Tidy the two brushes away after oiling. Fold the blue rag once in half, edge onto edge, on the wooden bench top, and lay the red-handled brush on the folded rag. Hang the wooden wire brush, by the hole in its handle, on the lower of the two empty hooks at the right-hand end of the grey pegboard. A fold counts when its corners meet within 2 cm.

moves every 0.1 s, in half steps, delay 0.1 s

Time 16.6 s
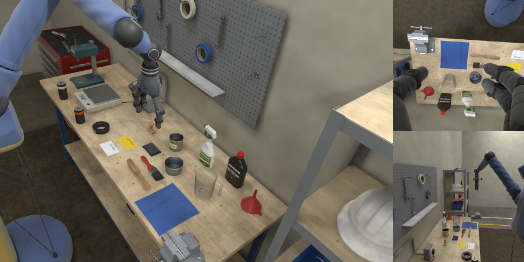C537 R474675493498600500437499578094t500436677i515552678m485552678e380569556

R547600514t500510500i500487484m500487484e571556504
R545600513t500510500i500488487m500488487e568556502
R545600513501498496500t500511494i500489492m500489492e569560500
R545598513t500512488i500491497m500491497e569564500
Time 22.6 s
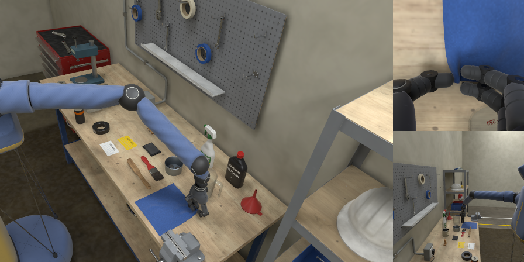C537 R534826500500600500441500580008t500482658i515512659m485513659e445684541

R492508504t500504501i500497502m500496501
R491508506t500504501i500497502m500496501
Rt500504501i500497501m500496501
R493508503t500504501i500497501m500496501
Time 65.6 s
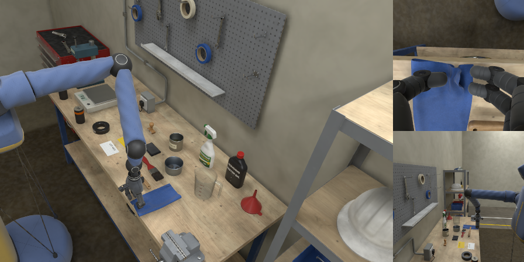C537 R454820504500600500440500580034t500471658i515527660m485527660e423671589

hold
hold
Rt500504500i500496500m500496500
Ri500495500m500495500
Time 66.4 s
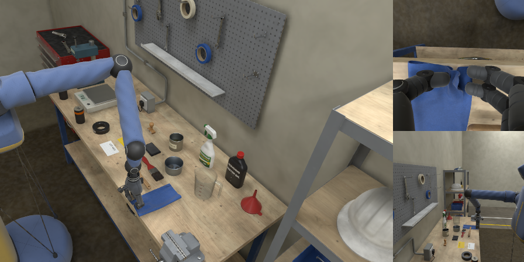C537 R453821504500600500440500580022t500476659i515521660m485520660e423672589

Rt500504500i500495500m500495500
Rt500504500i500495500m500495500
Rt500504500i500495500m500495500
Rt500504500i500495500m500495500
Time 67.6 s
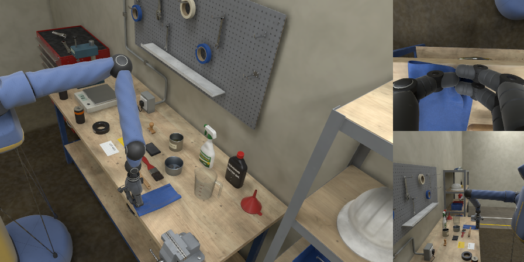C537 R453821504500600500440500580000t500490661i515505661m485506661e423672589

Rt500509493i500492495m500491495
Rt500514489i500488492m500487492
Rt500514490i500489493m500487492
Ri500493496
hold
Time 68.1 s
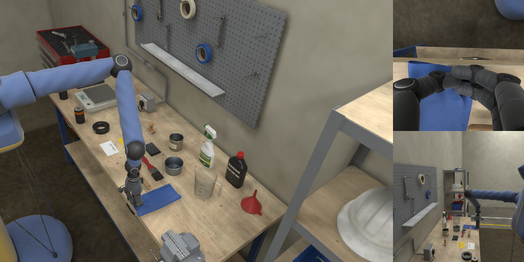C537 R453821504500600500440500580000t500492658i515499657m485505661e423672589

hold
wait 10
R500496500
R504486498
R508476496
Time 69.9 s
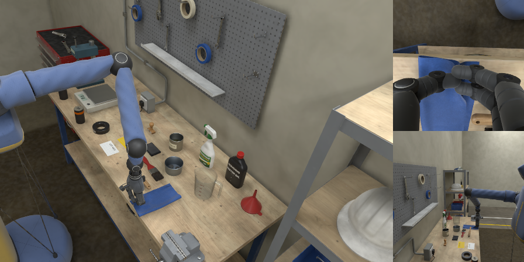C537 R457815503500600500440500580000t500492658i515499658m485505661e423668588

R505482496
hold
hold
hold
R503482500
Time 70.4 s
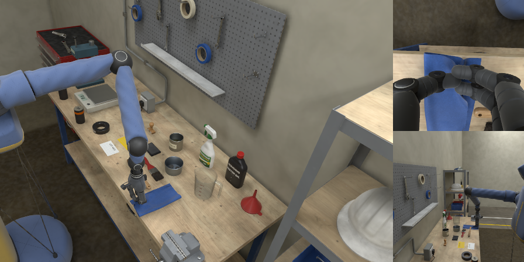C537 R458813502500600500440500580000t500492658i515499658m485505661e423666587

R509466501e502476494
R515454503
R515450506
R510456510
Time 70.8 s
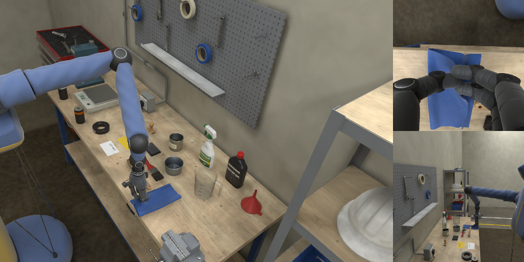C537 R460808502501600500440500580000t500492658i515499658m485505661e423661587

R504460515
R497468518
R494476515
R493486510
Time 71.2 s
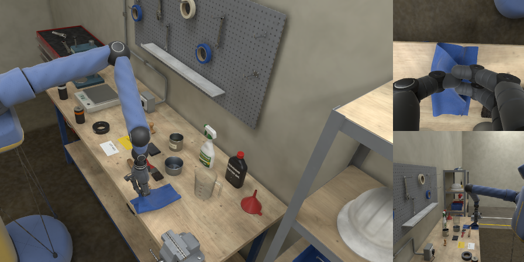C537 R462800505501600500440500580000t500492658i515499658m485505661e420655589

R495492504
hold
hold
hold
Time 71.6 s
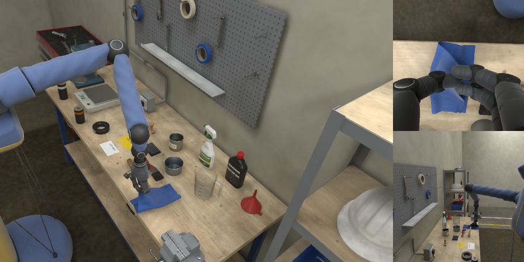C537 R461798506500600500440500580000t500492658i515499658m485505661e419654590

hold
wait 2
R490494510
R480494520
R477492525
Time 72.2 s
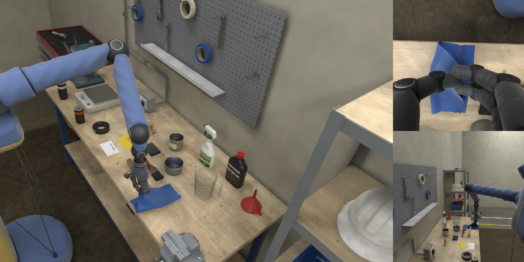C537 R461798507500600500440500580000t500492658i515499658m485505661e419654591

R478492524
R487494515
hold
hold
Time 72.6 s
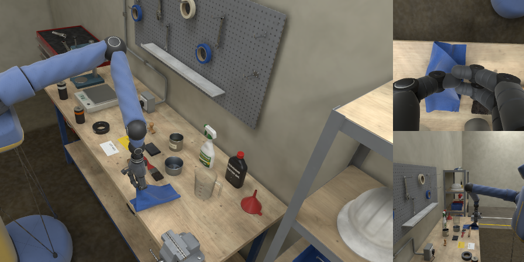C537 R457797512501600500440500580000t500492658i515499658m485505661e415653595

hold
hold
hold
hold
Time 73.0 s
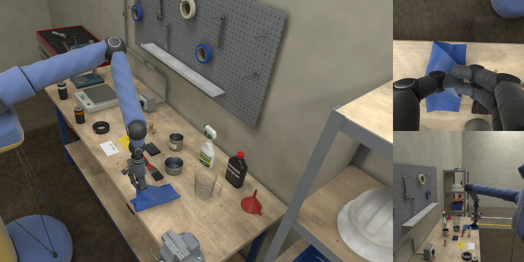C537 R457798511500600500440500580000t500492658i515499658m485505661e415653595

hold
hold
R493510495
R488522489
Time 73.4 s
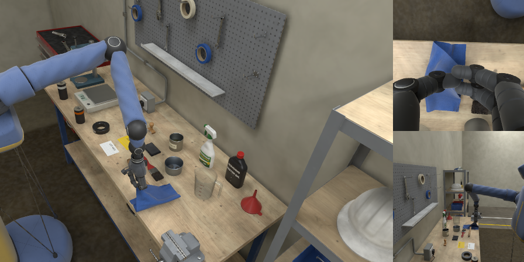C537 R457797512500600500440500580000t500492658i515499658m485505661e415653595

R485532487
R484534488
R484534491
R485532494
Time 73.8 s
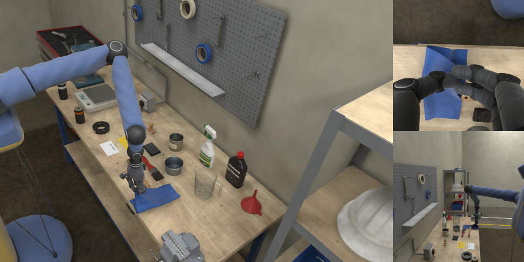C537 R455804509500600500440500580000t500492658i515499658m485505661e417658594

R483530496e510526493
R482530497
R484528498
R488522499
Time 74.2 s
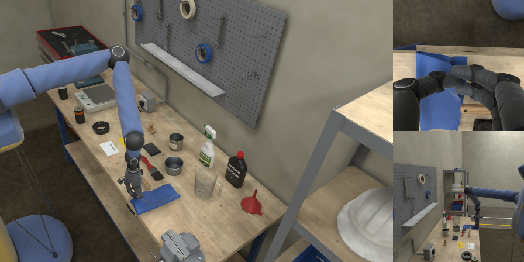C537 R452812508500600500440500580000t500492658i515499658m485505661e419665593

R493512500
hold
hold
hold
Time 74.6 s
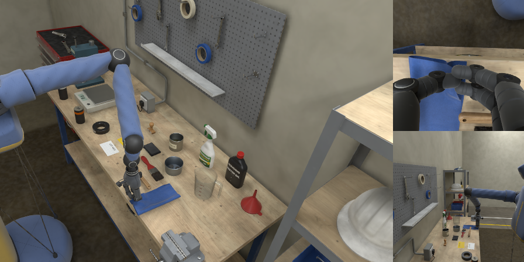C537 R451815508500600500440500580000t500492658i515499658m485505661e419667593

R499484504
R499474509
R499472512
R496480512
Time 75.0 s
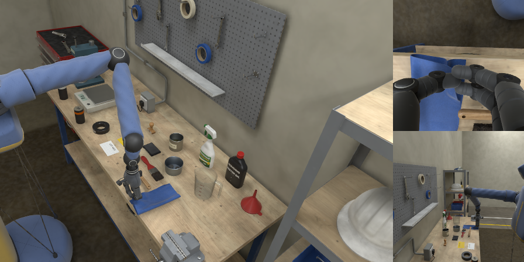C537 R451812509500600500440500580000t500492658i515499658m485505661e418664594

R494496508
R491512506
R489520505
R490516503
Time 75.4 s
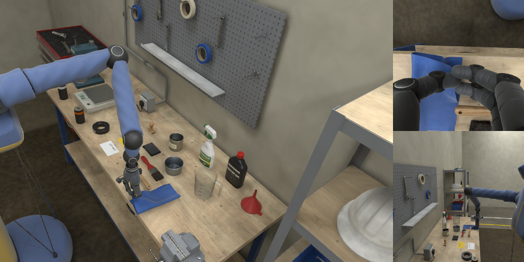C537 R450812510500600500440500580000t500492658i515499658m485505661e417664595

R492508501
hold
hold
hold
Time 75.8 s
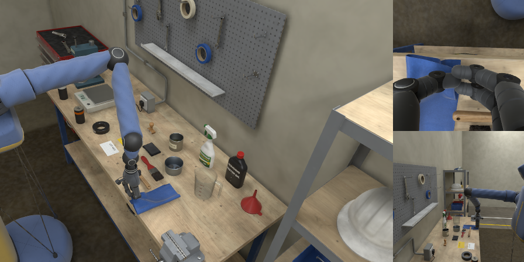C537 R449815511500600500440500580000t500492658i515499658m485505661e417666595

R494506501
R494516501
R493522500
R493520500
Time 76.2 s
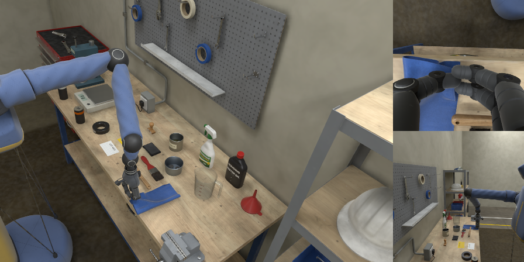C537 R449817511500600500440500580000t500492658i515499658m485505661e417668595

R493520500
R494516501
R496510499
hold
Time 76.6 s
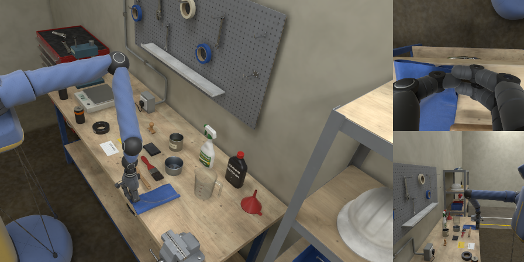C537 R448822511500600500440500580000t500492658i515499658m485505661e418672595

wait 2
Rt500512492
R496496502t500506495i500500499m500494495
Rt500494500i500510501m500506498
Rt500487500i500517502m500515499
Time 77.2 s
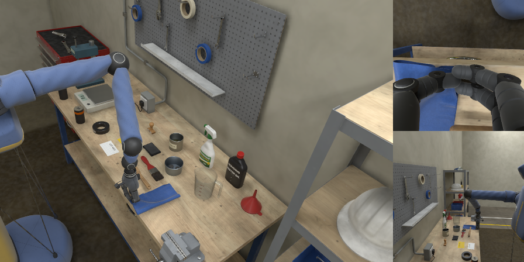C537 R448822511500600500440500580000t500492658i515500658m485505661e418672595

Rt500485501i500515502m500516500
Rt500490501i500514502m500511501
Rt500496501i500508501
Rm500501500
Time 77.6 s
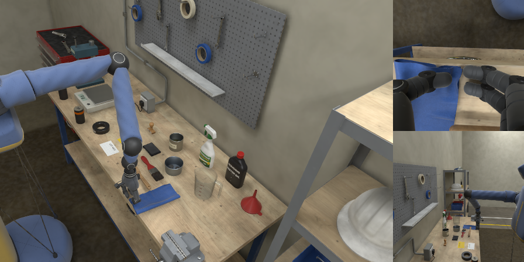C537 R448822511500600500440500580019t500478658i515518660m485520660e418672595

hold
Rt500501500
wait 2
R496496502
R495496504
hold
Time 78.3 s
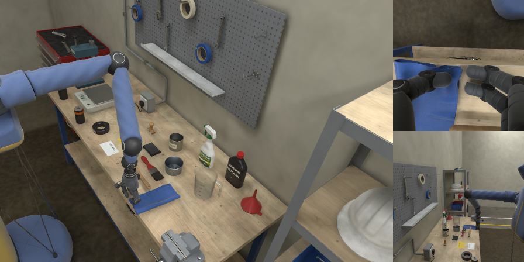C537 R448822511500600500440500580020t500478659i515521660m485521660e418672596

R496498502
R496496502
R496482502
R498468499
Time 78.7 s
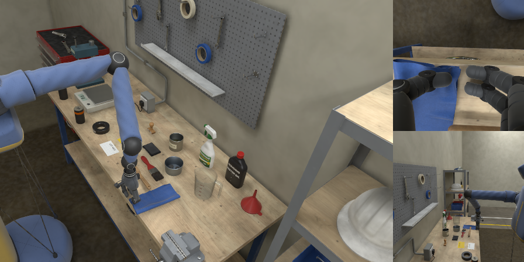C537 R448822511500600500440500580020t500478659i515521660m485521660e417672596

R507462487e510474483
R517462476
R528466464
R536472457
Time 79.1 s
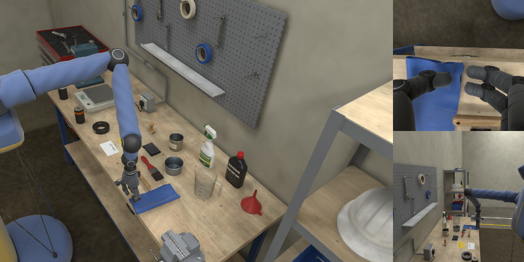C537 R449815509501600500440500580020t500478659i515521660m485521660e418667594

R532480462
R521484473
R509490487
hold
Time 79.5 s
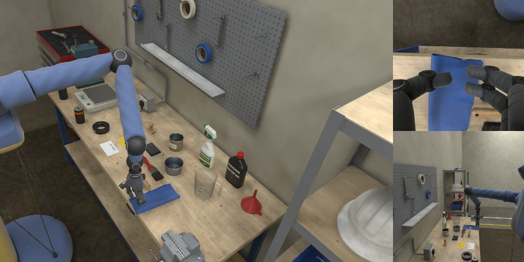C537 R456811502500600500440500580020t500478659i515521660m485521660e423665587

hold
R513498512502502501500t500503500i500497500m500497500
R535500527t500502498i500498499m500498499
R558502546505502503500t500502500i500497500m500497500
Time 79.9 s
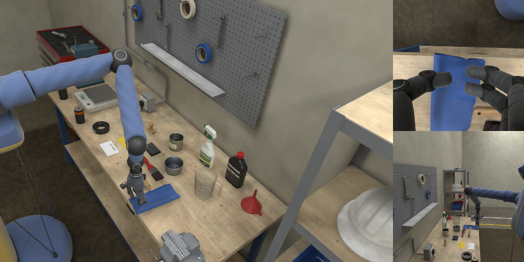C537 R458811502500600501440499580019t500479659i515520660m485520660e424665587

R573504559507502505500t500502499i500498499m500499499
R583504566507504505500t500501501i500499501m500499501
R585504570507504505500t500501500i500499500m500499500e517500476
R588502573508504503500t500499500i500501500m500501500e523496465
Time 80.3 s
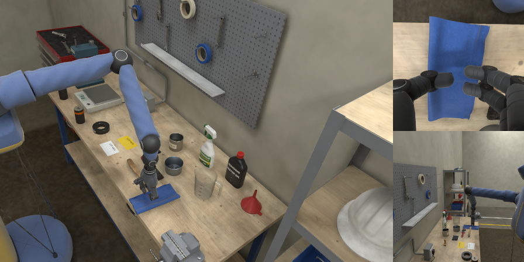C537 R473813513496600504442494581014t500481658i515517660m485518659e424664585

R585504570508504503500i500501500m500499500e525506461
R573512559508502503500i500501500
R558516549506502502500i500499500
R533528529i500499500
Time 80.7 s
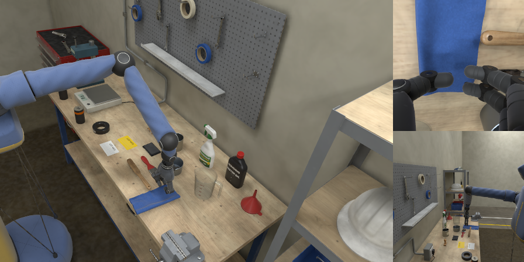C537 R490815528492599509444488582015t500481658i515518660m485517660e428664579

R514536515
R501538506m500501500
R499532502
R497518498
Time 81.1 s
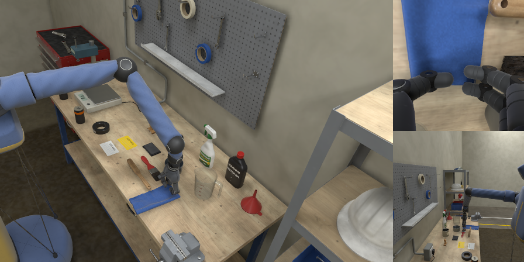C537 R495822532492599510445487582014t500480658i515517660m485517660e431670577

R497504498501500498500
Rt500500501
Rt500500502
Rt500494502i500505500m500505500
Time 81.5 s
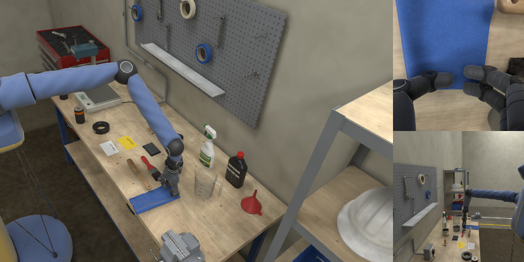C537 R496825532493599511445487582014t500481657i515517660m485518660e431672576

R495498504498500499500t500483503i500514500m500513500
R494500505497500498500t500478502i500515500m500515500
R491500506497500498500t500479502
R492500504497500498500t500484501m500505500
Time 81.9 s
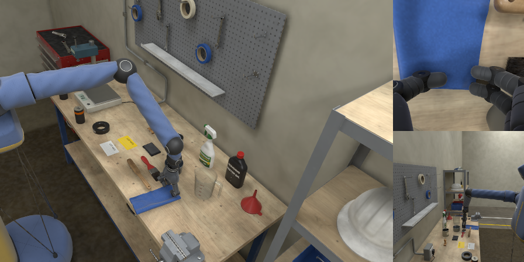C537 R495825533494599509445489583041t500467658i515530660m485531660e430671578

R492502504495500497500t500489502i500502500
R492502504495500497500
R492500504495500497500t500497502
R492500504496500499500t500499502
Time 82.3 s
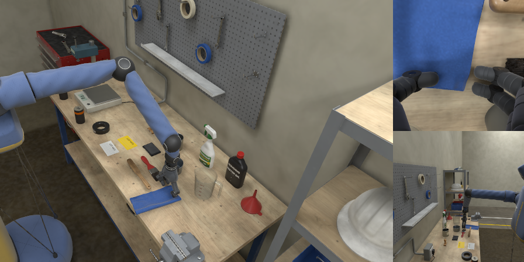C537 R495825534497600506444493583054t500457658i515533660m485533660e427671582

R492500504t500502502
R491500506t500503502
R491500506t500505502
R491500506t500505502
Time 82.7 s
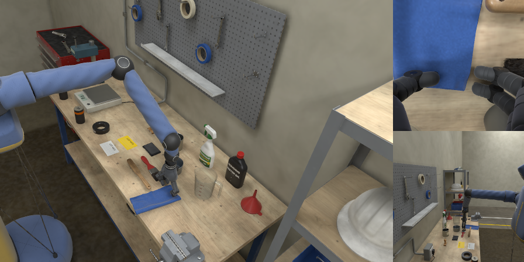C537 R494825535497600504444495583052t500459659i515533660m485533660e426672585

Rt500504502
R495502504t500503501
R498502506t500502501
R501502508
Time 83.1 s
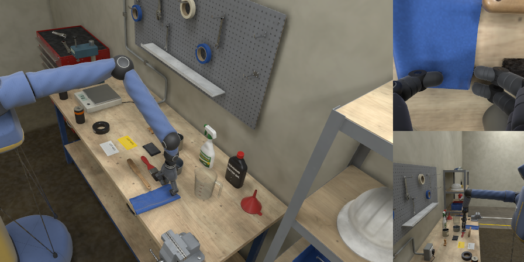C537 R494825535497600504445495583046t500465659i515533660m485533660e425671585

R505500511
R506500509t500500502
R503500507
R499498504t500499502
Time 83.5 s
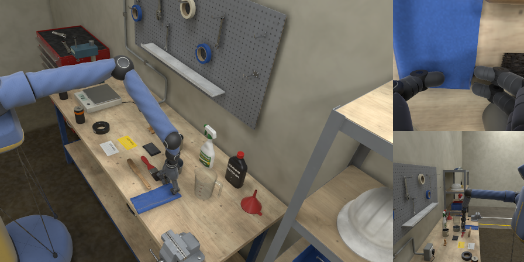C537 R495825537497600504445495583044t500467659i515533660m485533660e425672585

R498484503t500498502
R494466501t500497501
R491444496500500497500t500498500
R486428492t500500498
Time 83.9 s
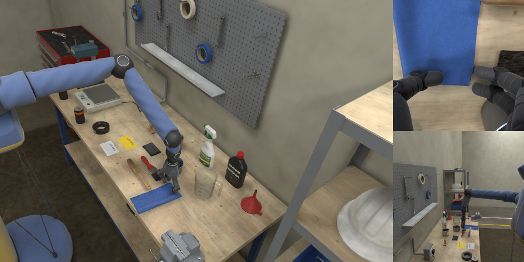C537 R495821537497600504444495583046t500465661i515533660m485533660e425670585

R482420487495500497500
R483422483494500498500
R484440488494500498500t500500499
R490458490496500499500
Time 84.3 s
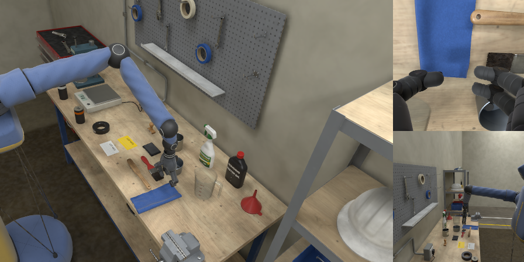C537 R493805534500600501444499583046t500465659i515533660m485533660e420659590

R492478494
hold
hold
hold
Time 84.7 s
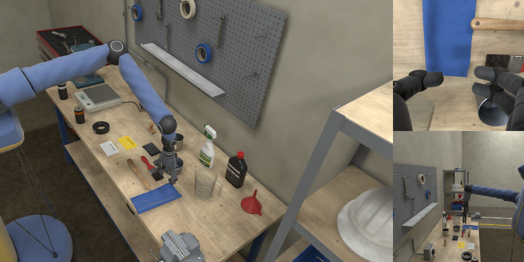C537 R492802533500600500444500583046t500465659i515533660m485533660e418656592

hold
Rt500494507i500507507m500507507
Rt500478517i500525517m500524517
Rt500461519i500543518m500543518
Rt500457510i500546509m500546509
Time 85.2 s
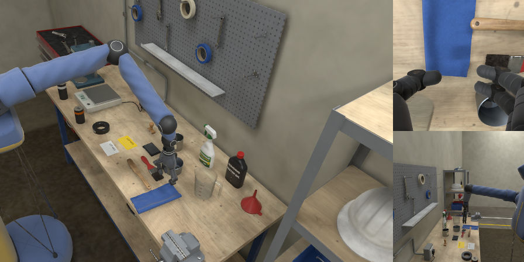C537 R492801533500600500444500583065t500456668i515544669m485544669e418656592

Rt500472502
Rt500483497i500513498m500514498
Rt500491498
Rm500501500
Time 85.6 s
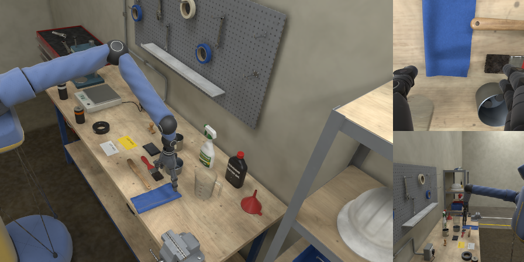C537 R492802533500600500444500583152t500413678i515589678m485589678e418656592

Ri500501500
Re510494485
Re515466469
Re519452457
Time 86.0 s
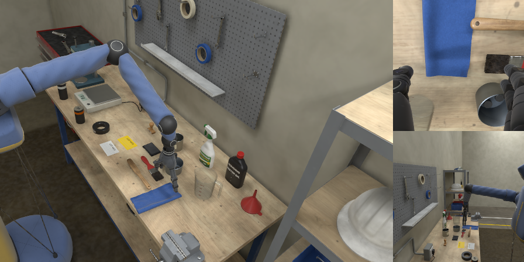C537 R492802533499600500444500583152t500408677i515591678m485591678e418655591

Re519450452
Re519450450
Re519454450
Re520458445
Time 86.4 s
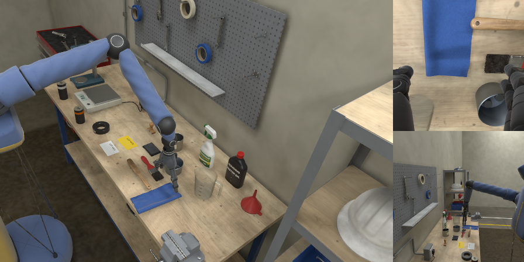C537 R492802533500600500444500583152t500408677i515591678m485591678e421643582

Re519458442
Re519462440
R497494500e519466440
R496494502498498499500t500506500i500494500m500494500e516476450
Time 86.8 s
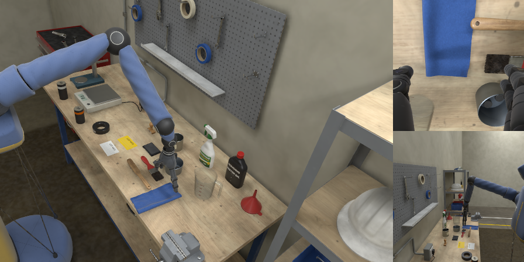C537 R492802533500600500444500583152t500408677i515591678m485591678e424633571

R493494507498492499500t500512500i500488500m500488500e505498489
R488496513497484500500t500511500i500488500m500489500e495522528
R483498520497474500500t500509500i500489500m500489500e484540560
R481496523496468499500t500507500i500489500m500489500e477546574
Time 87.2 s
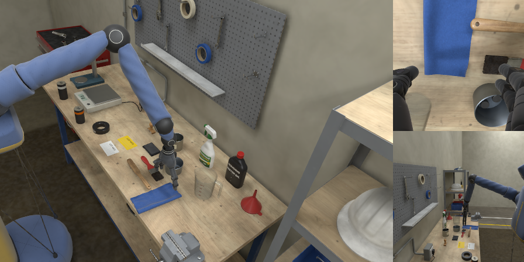C537 R491801534500600499439500580138t500419677i515579678m485579678e424629569

R479496527494464501500t500506500i500489500m500489500e472554581
R477496525494464501500t500506500i500489500m500489500e470558580
R477498525496462502500t500507500i500489500m500489500e467562577
R479496527497462500500t500508500i500489500m500489500e468560568
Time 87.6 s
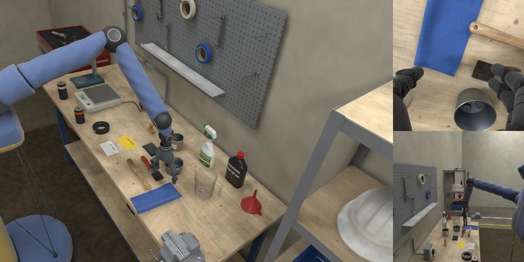C537 R487801540500600495420503559113t500428677i515564678m485564678e415641591

R477498528497462500500t500508500i500489500m500489500e472546553
R479496527494462501500t500508500i500488500m500489500e471526543
R477498525494462501500t500509500i500488500m500489500
R477496525494464501500t500509500i500495500m500495500
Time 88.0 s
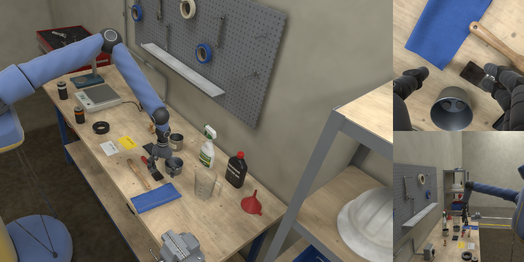C537 R483801545501600493407504538093t500437677i515552678m485552678e409646600

R476496527496464499500t500509500i500495500m500495500
R477496528496462499500t500509500m500496500
R477496525496462502500t500511500
R479496527496462502500t500503499i500496499m500496499
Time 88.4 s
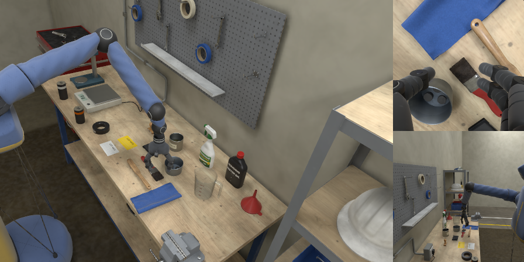C537 R479801550503599490401504511074t500448677i515544678m485545678e401649609

R479496527494462501500t500501500i500499500m500499500e473516527
R476498527494462501500t500503500i500498500m500498500e474504523
R476496527496464499500t500510498i500495499m500494499e475506521
R477496525496464499500t500502500i500501500m500501500e473516525
